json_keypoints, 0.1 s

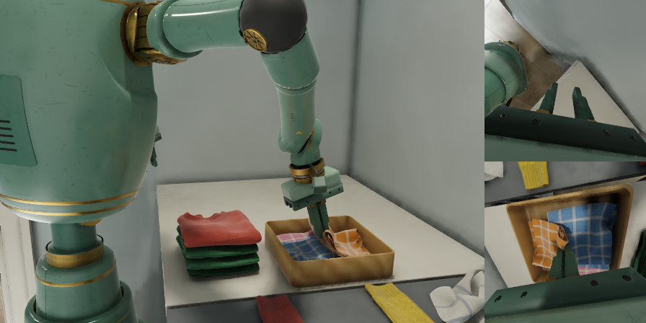R 168 -536 872, 18 -20 -96, -71 65 -27, 3. L 374 88 887, 31 0 -95, 91 -30 29, 30. Base. Camera -654 -786 1222, 86 46 -24, 47 -88 1
{"right": {"points": [146.6, -511.3, 988.0, 176.1, -543.4, 875.6, 159.5, -528.1, 869.3]}, "left": {"points": [337.6, 87.6, 1001.4, 396.8, 80.6, 894.4, 351.6, 95.4, 879.9]}, "base": [0.0, 0.0, 0.000]}

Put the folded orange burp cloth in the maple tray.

{"right": {"points": [144.3, -508.3, 982.8, 174.2, -540.5, 870.4, 155.8, -524.7, 863.8]}, "left": {"points": [337.7, 87.6, 1001.4, 396.9, 80.6, 894.3, 351.6, 95.4, 879.9]}}
